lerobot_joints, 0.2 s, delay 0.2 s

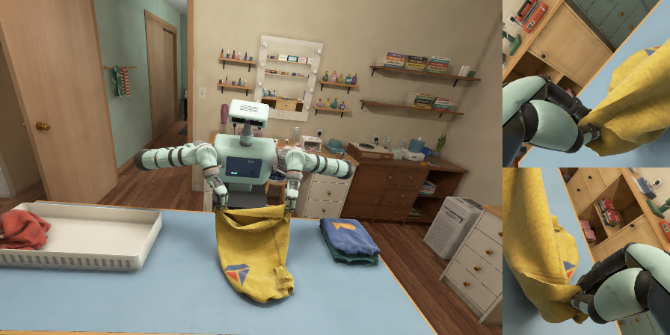R joints 93 65 -49 117 108 -92 66, 511 -100 1022, 1 0 -100, 81 59 1, 0, tips 14 37 103, 18 47 106, 4 41 103. L joints 95 72 -52 124 109 -109 104, 502 164 1023, 0 0 -100, -100 7 0, 0, tips 13 -40 103, 19 -47 107, 2 -43 104. Torso joints 159. Base. Camera 1231 -78 1514, -91 10 -41, 6 99 11
{"right_j1.pos": 92.5, "right_j2.pos": 64.6, "right_j3.pos": -49.4, "right_j4.pos": 116.6, "right_j5.pos": 107.7, "right_j6.pos": -91.7, "right_j7.pos": 65.5, "right_grip.pos": 0, "right_thumb_x.pos": 14.1, "right_thumb_y.pos": 37.4, "right_thumb_z.pos": 102.8, "right_index_x.pos": 17.9, "right_index_y.pos": 47.4, "right_index_z.pos": 105.6, "right_middle_x.pos": 4.2, "right_middle_y.pos": 41.3, "right_middle_z.pos": 103.3, "left_j1.pos": 95.1, "left_j2.pos": 72.3, "left_j3.pos": -52.4, "left_j4.pos": 124.3, "left_j5.pos": 108.5, "left_j6.pos": -108.6, "left_j7.pos": 104.3, "left_grip.pos": 0, "left_thumb_x.pos": 13.2, "left_thumb_y.pos": -39.6, "left_thumb_z.pos": 102.8, "left_index_x.pos": 19.1, "left_index_y.pos": -47.2, "left_index_z.pos": 106.9, "left_middle_x.pos": 2.5, "left_middle_y.pos": -43.1, "left_middle_z.pos": 104.4, "t1.pos": 159.3, "forward.pos": 0.0, "left.pos": 0.0, "turn_left.pos": 0.0}

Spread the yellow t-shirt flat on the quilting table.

{"right_j1.pos": 92.9, "right_j2.pos": 65.3, "right_j3.pos": -49.2, "right_j4.pos": 118.0, "right_j5.pos": 108.0, "right_j6.pos": -91.9, "right_j7.pos": 66.6, "right_grip.pos": 0, "right_thumb_x.pos": 18.7, "right_thumb_y.pos": 70.7, "right_thumb_z.pos": 79.8, "right_index_x.pos": 15.9, "right_index_y.pos": 19.6, "right_index_z.pos": 89.4, "right_middle_x.pos": 4.2, "right_middle_y.pos": 32.3, "right_middle_z.pos": 97.7, "left_j1.pos": 95.6, "left_j2.pos": 73.1, "left_j3.pos": -52.3, "left_j4.pos": 125.6, "left_j5.pos": 109.2, "left_j6.pos": -108.9, "left_j7.pos": 105.3, "left_grip.pos": 0, "left_thumb_x.pos": 19.2, "left_thumb_y.pos": -73.4, "left_thumb_z.pos": 78.8, "left_index_x.pos": 14.4, "left_index_y.pos": -14.3, "left_index_z.pos": 87.8, "left_middle_x.pos": 4.4, "left_middle_y.pos": -31.9, "left_middle_z.pos": 97.3, "t1.pos": 159.4, "forward.pos": -38.1, "left.pos": 0.0, "turn_left.pos": 0.0}
